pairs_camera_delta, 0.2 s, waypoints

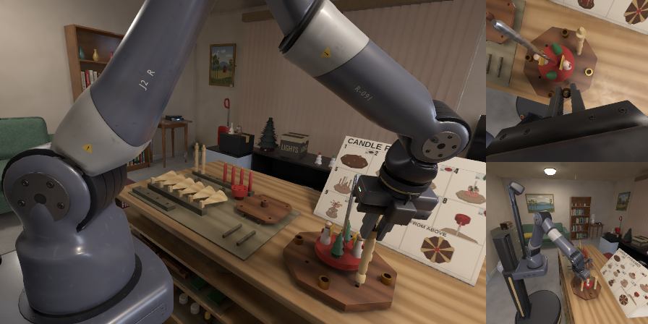R 250 135 470, -3 80 61, 99 11 -9, 16. Base. Camera 1287, 7 -95 -30

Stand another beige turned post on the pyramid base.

position x=-1 y=+0 z=+0 rotation rx=+0.0 ry=-0.5 rz=-0.1 grip=-5 | base forward=+0 left=+0 turn_left=+0.0
